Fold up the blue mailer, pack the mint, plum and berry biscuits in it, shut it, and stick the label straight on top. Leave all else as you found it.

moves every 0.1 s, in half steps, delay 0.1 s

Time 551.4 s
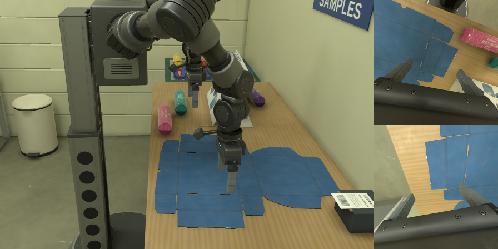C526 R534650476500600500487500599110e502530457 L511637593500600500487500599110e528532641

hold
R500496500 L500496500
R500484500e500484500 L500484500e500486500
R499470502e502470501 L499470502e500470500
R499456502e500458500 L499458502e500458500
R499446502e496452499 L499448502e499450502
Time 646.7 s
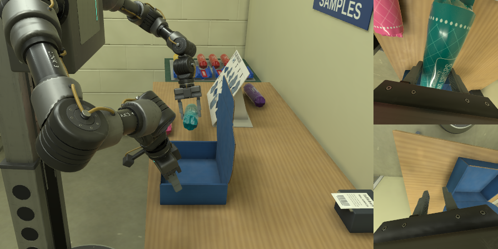C526 R498650467531593522456493590034e455574393 L511661604517592466598481498062e462572671

L505480390505498491500e549534442
L506482393506496489500e552534434
L504482394506496487500e554530425
L503480390507496485500
L501480392508494486500
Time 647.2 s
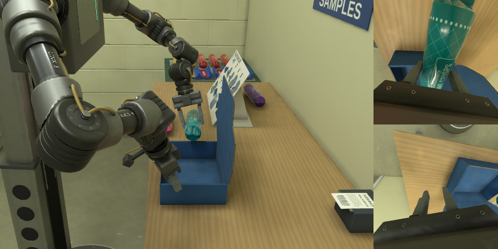C526 R498650467531593522456493590034e455574393 L513657576527592471596472500062e475581655

L503484390507494488500
L504486391507496485500
L503490393507496485500
L504496394507494485500
L505508410507496488500e521516386
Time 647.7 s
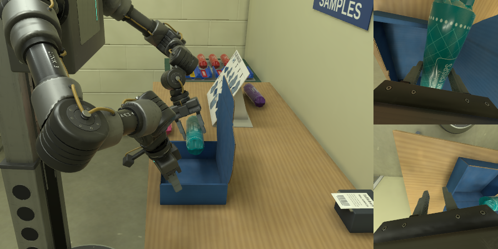C526 R498650467531593522456493590034e455574393 L514653547540589478591459502062e488589626

L504516430505496491500e510512416
L503514464e501506457
hold
L498500503
hold
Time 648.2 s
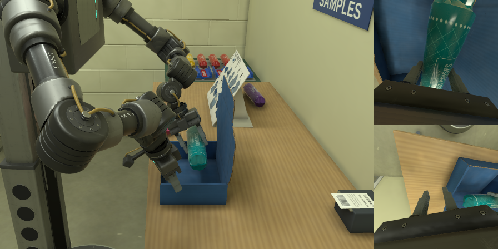C526 R498650467531592522456493589034e455574393 L515656532546587483588453503062e491591608

hold
L500498500501500498500
hold
L500508500
L504528501
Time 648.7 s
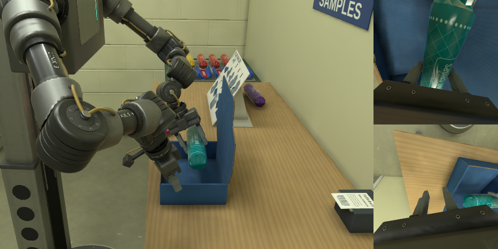C526 R498650467531593522456493589034e455574393 L515656532547587483588453503062e490592608

L509546502
L510554503
L512556501
L513554500
L516552500
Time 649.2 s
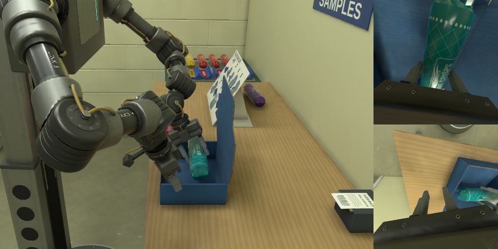C526 R498650467531593522456493590034e455574393 L517668532547587483588453503062e490592609

L522548502e504498485
L526538503e505496484
L526526503
L523518500
L518510499
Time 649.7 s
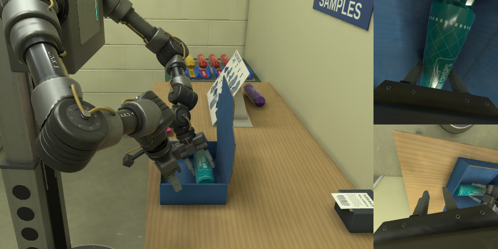C526 R498650467531593522456493590034e455574393 L523680532547587483588453503062e490592606

L512506501
L503504502
L497504500500500500510
L497504500500500500508
hold
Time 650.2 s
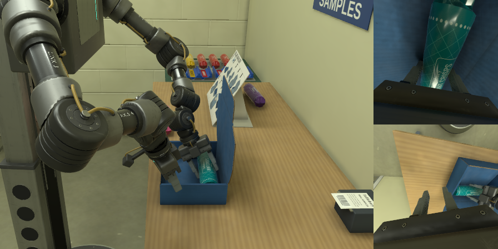C526 R498650467531592522456493589034e455574393 L526682532547587483588453503066e490592605

L499500502
hold
hold
hold
hold
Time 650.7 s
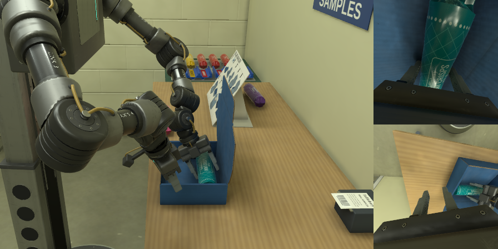C526 R498650467531593522456493589034e455574393 L526682532547587483588453503070e490592605

hold
hold
hold
hold
hold
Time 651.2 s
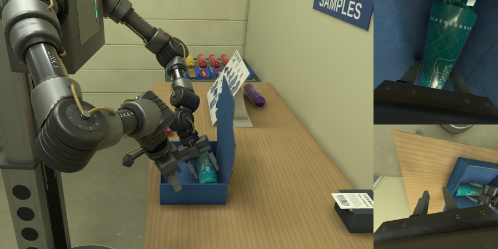C526 R498650467531592522456493589034e455574393 L526682532547587483588453503070e490592605

R508482471500502497500 L490482503
R517464440498506496500 L479460507
R522452420497510495500 L467440510500504500500
R524450412497510495500 L461430507498510499500e509480540
R526446409497510495500 L460430499498518496500
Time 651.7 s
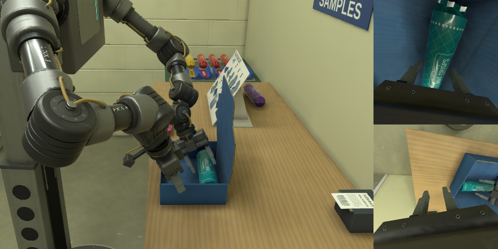C526 R501644457534592520459495591034e450567388 L522675534547587482588453502070e490591610

R526446409497510495500 L462434490498526496500
R525448407497512495500 L467438487497528495500
R524448405494512495500 L474438487495528496500
R523448406494512495500 L484442495493522499500e515466530
R522448408494512498500 L494450501490514503500e512468533
